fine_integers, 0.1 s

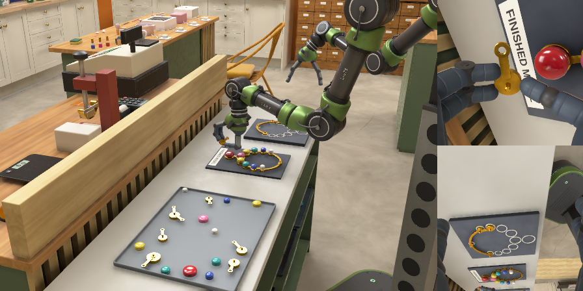R 700 -230 993, -14 22 -97, -84 -54 0, 126, tips 0 -75 146, 12 74 147, -12 74 147. L 570 352 885, 52 14 -84, -84 -11 -54, 18, tips 0 18 129, 12 -17 131, -12 -18 130. Base. Camera -712 1380 1608, 72 -57 -41, -62 -79 0
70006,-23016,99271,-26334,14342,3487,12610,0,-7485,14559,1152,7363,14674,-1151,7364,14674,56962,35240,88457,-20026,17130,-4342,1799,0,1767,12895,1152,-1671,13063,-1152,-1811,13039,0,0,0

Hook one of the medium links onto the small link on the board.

70008,-23000,99272,-26324,14335,3497,12610,0,-7483,14560,1152,7360,14675,-1151,7360,14675,59358,31157,88552,-20880,16727,-5102,327,0,1530,12696,1151,-1481,12915,-1152,-1498,12917,-2,1,5
